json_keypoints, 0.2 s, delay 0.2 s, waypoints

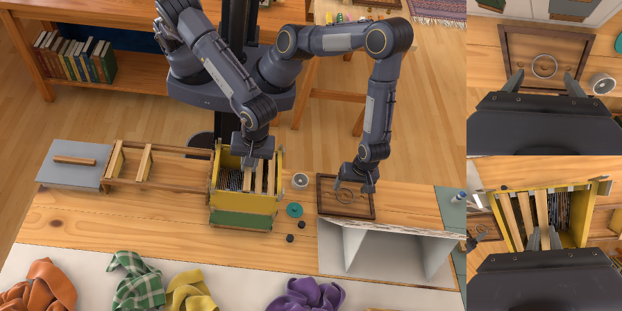R 487 83 261, 2 0 -100, 0 -100 0, 18. L 396 439 58, 0 0 -100, 0 -100 0, 82. Camera 1058 42 1122, -57 -1 -82, -9 99 6
{"right": {"points": [485.1, 83.2, 380.9, 487.1, 101.9, 260.9, 487.0, 63.9, 261.0]}, "left": {"points": [395.7, 439.0, 177.5, 395.7, 387.9, 57.6, 395.8, 489.9, 57.5]}}

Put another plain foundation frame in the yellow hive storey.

{"right": {"points": [479.4, 81.9, 374.3, 484.2, 96.9, 254.5, 484.1, 68.0, 254.3]}, "left": {"points": [395.7, 438.6, 177.8, 395.3, 387.5, 57.9, 396.0, 489.4, 57.7]}}
